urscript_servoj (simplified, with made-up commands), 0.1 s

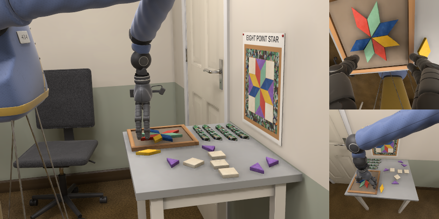R joints 99 15 -112 122 -65 -5 -69, 541 65 67, 0 7 -100, -12 -99 -7, 134, tips 0 -79 177, 15 78 179, -15 78 179. Torso joints 706. Base. Camera 535 -1298 446, 6 97 -22, 100 -7 -4
servoj([1.7223, 0.2660, -1.9541, 2.1379, -1.1350, -0.0831, -1.1956])
rq_move(30)
set_thumb([0.000, -0.079, 0.177])
set_index([0.015, 0.078, 0.179])
set_middle([-0.015, 0.078, 0.179])
set_torso([0.706])
set_base([0.000, 0.000, 0.0000])

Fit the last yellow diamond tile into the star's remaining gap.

servoj([1.7201, 0.3079, -1.9683, 2.1582, -1.1078, -0.0900, -1.3803])
rq_move(0)
set_thumb([0.000, -0.089, 0.178])
set_index([0.015, 0.091, 0.178])
set_middle([-0.015, 0.091, 0.178])
set_base([0.000, 0.000, 0.0005])
